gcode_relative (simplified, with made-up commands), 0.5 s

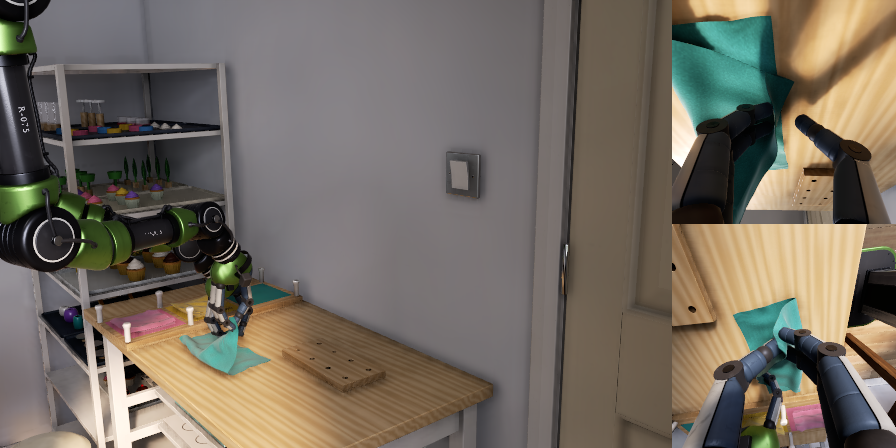R 481 -102 889, -6 5 -100, -100 2 6, 0, tips 0 -8 146, 12 3 148, -12 3 148. L 554 38 805, 0 -22 -98, 100 -6 2, 24, tips 0 21 145, 12 -20 146, -12 -20 146. Base. Camera -136 -1302 1383, 59 78 -21, 80 -61 -3

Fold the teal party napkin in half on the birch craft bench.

T1 G91 G1 X0.0 Y0.0 Z0.0 A0.0 B0.0 C0.0 S0.2
T2 G91 G1 X-1.1 Y0.6 Z-0.2 A0.2 B0.1 C0.0 S23.1
T2 M100 (thumb) 0.0 -2.0 0.0
T2 M100 (index) 0.0 2.1 0.0
T2 M100 (middle) 0.0 2.1 0.0
